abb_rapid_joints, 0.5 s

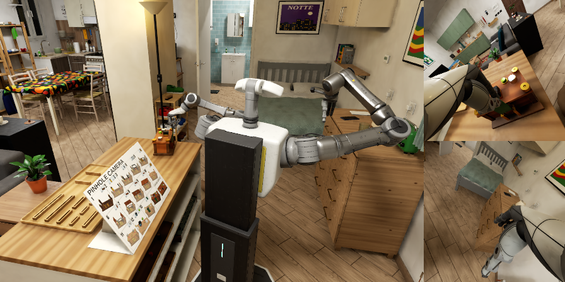R joints 76 71 -31 111 -102 102 -129, 545 -240 327, 0 0 -100, 100 0 0, 104, tips 9 -10 133, 25 112 135, 7 113 135, -11 113 131. L joints 81 6 96 103 -107 -65 36, 352 644 156, -11 10 -99, 59 -80 -15, 0, tips 17 -41 134, 18 -54 135, 7 -49 68, -12 -47 60. Torso joints 697. Base. Camera -930 -368 808, 79 44 -42, 49 -87 0
T_ROB_R: MoveAbsJ [75.8,71.0,-30.9,111.2,-102.1,101.8,-128.6], vmax, fine, tool0;
T_ROB_R: g_MoveTo 103.7;
T_ROB_R: Set_thumb [8.8,-10.0,133.1];
T_ROB_R: Set_index [24.9,112.2,134.9];
T_ROB_R: Set_middle [6.5,112.7,135.3];
T_ROB_R: Set_ring [-11.4,113.1,131.3];
T_ROB_L: MoveAbsJ [81.0,6.4,95.7,103.4,-107.1,-64.7,35.8], vmax, fine, tool0;
T_ROB_L: g_MoveTo 0.0;
T_ROB_L: Set_thumb [17.1,-41.3,133.6];
T_ROB_L: Set_index [18.2,-53.6,135.1];
T_ROB_L: Set_middle [7.0,-48.5,67.8];
T_ROB_L: Set_ring [-11.5,-47.1,60.1];
Set_torso [697.0];
Set_base [0.0,0.0,0.0];

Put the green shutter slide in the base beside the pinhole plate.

T_ROB_R: MoveAbsJ [75.9,71.0,-30.9,111.2,-102.1,101.8,-128.6], vmax, fine, tool0;
T_ROB_L: MoveAbsJ [79.7,4.7,94.7,103.3,-108.4,-64.5,38.0], vmax, fine, tool0;
T_ROB_L: Set_thumb [18.1,-71.3,119.6];
T_ROB_L: Set_index [25.5,-20.8,116.2];
T_ROB_L: Set_middle [7.0,-48.3,67.8];
T_ROB_L: Set_ring [-11.6,-47.2,60.2];
Set_base [0.1,0.0,0.0];
